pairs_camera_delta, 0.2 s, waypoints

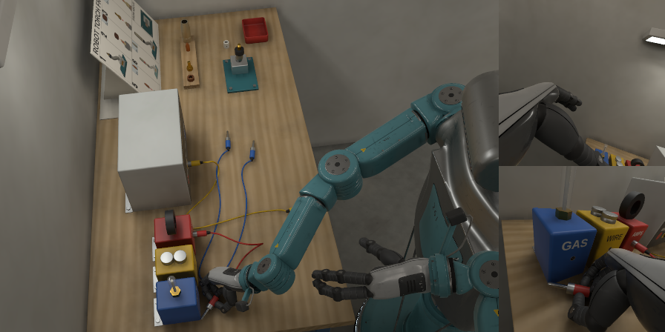R -88 331 1304, -30 79 53, -70 -57 44, 3, tips 17 33 106, 19 58 106, 7 44 72. L 154 155 889, -65 -17 74, 73 -40 55, 96, tips 15 12 123, 21 -106 124, 4 -106 125. Base. Camera 1244, -3 -59 -80

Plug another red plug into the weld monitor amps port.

R: position x=-1 y=-7 z=-8 rotation rx=+0.0 ry=+0.0 rz=+0.1 grip=-3 thumb thumb_x=+3 thumb_y=+19 thumb_z=-10 index index_x=+3 index_y=-16 index_z=-9 middle middle_x=+0 middle_y=+0 middle_z=-3 | L: position x=+0 y=+0 z=+0 | base forward=+0 left=+0 turn_left=+0.0
